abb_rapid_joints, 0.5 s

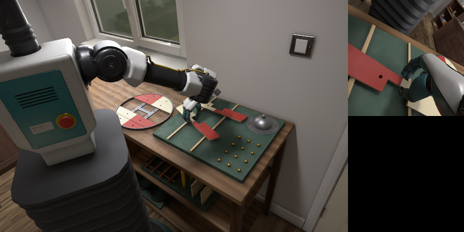R joints -6 58 73 94 -93 -118, 242 -513 57, 0 0 -100, -18 98 0, 27, tips 15 26 124, 23 68 126, 6 68 126, -10 41 66, -21 39 60. Torso joints 460. Base. Camera -652 -172 814, 77 -21 -60, -34 -94 -11
MoveAbsJ [-5.7,58.4,73.2,94.1,-92.7,-118.4], vmax, fine, tool0;
g_MoveTo 27.0;
Set_thumb [15.3,25.8,124.5];
Set_index [23.4,67.6,125.7];
Set_middle [5.9,67.9,125.8];
Set_ring [-10.1,40.5,65.9];
Set_little [-21.3,39.2,59.7];
Set_torso [459.8];
Set_base [0.0,0.0,0.0];

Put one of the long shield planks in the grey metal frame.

MoveAbsJ [-3.2,55.4,70.1,90.2,-94.0,-119.9], vmax, fine, tool0;
g_MoveTo 27.1;
Set_thumb [15.3,25.7,124.5];
Set_index [23.4,67.7,125.7];
Set_ring [-10.1,40.5,66.0];
Set_little [-20.8,39.4,59.7];
Set_base [0.0,-0.1,0.0];
